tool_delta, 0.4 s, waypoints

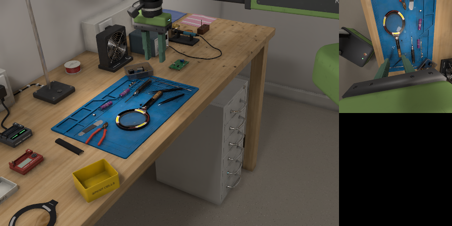R -70 571 1187, 1 100 -1, -89 1 45, 40. Camera 748, -2 55 83, 100 4 0

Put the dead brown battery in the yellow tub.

R477517500499499504500
